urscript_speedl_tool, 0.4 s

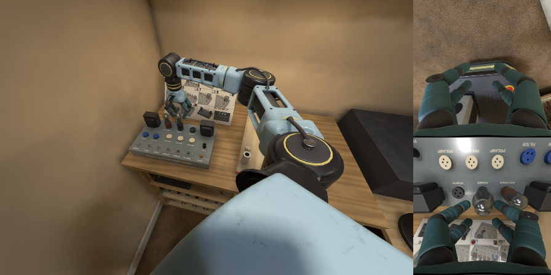R -130 434 514, -1 100 1, -98 -1 21, 38, tips 19 -27 131, 19 27 131, -19 26 131, -19 -26 131. L -214 981 -310, 7 99 -7, -60 10 79, 40, tips 19 28 131, 19 -28 131, -19 -28 131, -19 27 131. Base. Head -47 50. Camera 1399, 0 77 64, 100 0 0

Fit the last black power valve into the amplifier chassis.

speedl(in_tool([-0.001, 0.001, -0.080, 0.00, 0.00, 0.00]), a=5) # right
rq_move(164) # right
set_thumb([0.000, 0.000, 0.000]) # right
set_index([0.000, 0.003, 0.000]) # right
set_middle([0.000, 0.004, 0.001]) # right
set_ring([0.000, -0.003, 0.001]) # right
speedl(in_tool([0.000, 0.000, 0.000, 0.00, 0.00, 0.00]), a=5) # left
rq_move(164) # left
set_thumb([0.000, 0.000, 0.000]) # left
set_index([0.000, 0.000, 0.000]) # left
set_middle([0.000, 0.000, 0.000]) # left
set_ring([0.000, 0.000, 0.000]) # left
set_base([0.000, 0.000, 0.000])
set_head([0.00, 0.00])
